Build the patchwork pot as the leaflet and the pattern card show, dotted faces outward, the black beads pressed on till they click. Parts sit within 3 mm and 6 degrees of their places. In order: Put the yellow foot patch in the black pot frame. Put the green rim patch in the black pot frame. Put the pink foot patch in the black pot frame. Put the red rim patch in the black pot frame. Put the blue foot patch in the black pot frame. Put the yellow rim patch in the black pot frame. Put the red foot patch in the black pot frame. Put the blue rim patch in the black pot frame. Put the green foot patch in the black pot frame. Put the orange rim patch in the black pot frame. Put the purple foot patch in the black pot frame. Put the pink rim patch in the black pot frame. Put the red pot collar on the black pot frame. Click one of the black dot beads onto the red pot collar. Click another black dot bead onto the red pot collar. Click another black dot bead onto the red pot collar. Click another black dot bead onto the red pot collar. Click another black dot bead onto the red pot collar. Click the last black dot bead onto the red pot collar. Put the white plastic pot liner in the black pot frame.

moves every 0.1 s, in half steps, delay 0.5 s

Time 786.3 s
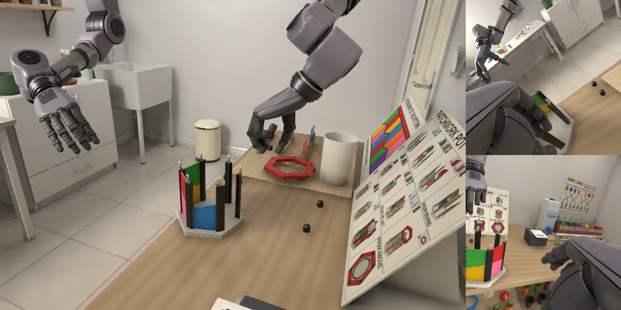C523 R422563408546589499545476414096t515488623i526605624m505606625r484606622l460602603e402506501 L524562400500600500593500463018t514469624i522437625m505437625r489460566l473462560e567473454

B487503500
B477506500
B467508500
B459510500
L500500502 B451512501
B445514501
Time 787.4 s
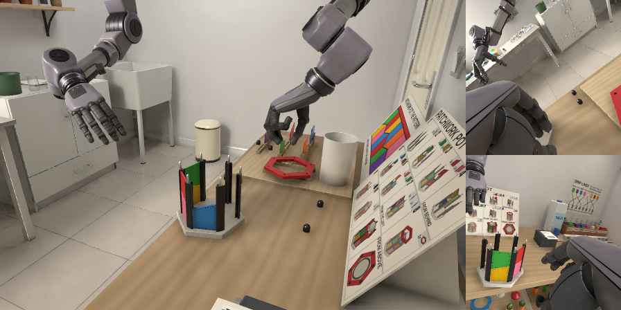C523 R435563427547589500545476414096t515488623i526605624m505606625r484606622l460602603e418506523 L538562419501600500593499463018t514469624i522437625m505437625r489460566l473462560e582473476

B438516500
B441515500
B446513500
B452512500
B459510500
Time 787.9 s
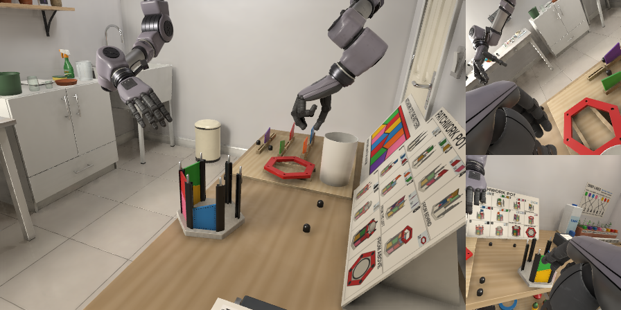C523 R456563457546589500546476414096t515488623i526605624m505606625r484606622l460602603e439506553 L559562449500600500593499463018t514469624i522437625m505437625r489460566l473462560e604473506

B468508501
B477506501
B486504500
hold
hold
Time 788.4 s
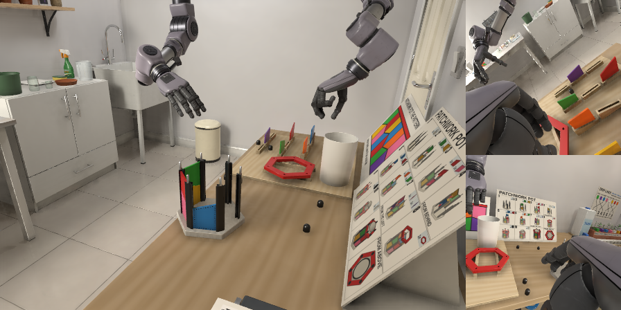C523 R473563480547589500545476414096t515488623i526605624m505606625r484606622l460602603e453506573 L576562473500600500593499463018t514469624i522437625m505437625r489460566l473462560e618473527

hold
hold
hold
hold
hold
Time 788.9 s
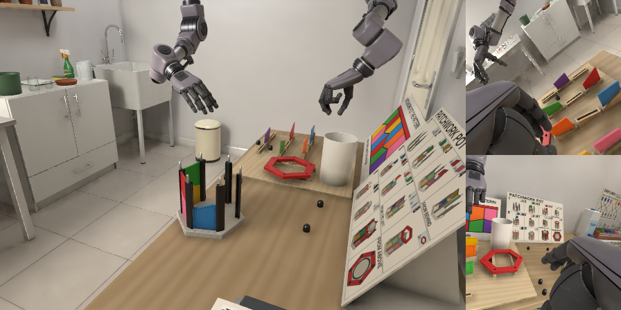C523 R480563489547589500545476414096t515488623i526605624m505606625r484606622l460602603e460506583 L583562482500600500593499463018t514469624i522437625m505437625r489460566l473462560e625473536

L500508500
L500516498
L498524498
L500532498
L498536498
L498540498
